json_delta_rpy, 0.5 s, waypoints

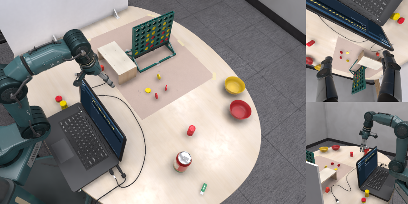R 339 -310 303, 18 -13 -97, 29 96 -8, 106, tips 0 -63 122, 10 62 123, -10 62 123. Camera -212 -537 1079, 54 0 -84, 15 -98 9

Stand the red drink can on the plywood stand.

{"arm": {"position": {"x": -127.7, "y": -150.6, "z": -11.9}, "rotation": {"roll": -5.4, "pitch": -15.9, "yaw": -21.4}}}
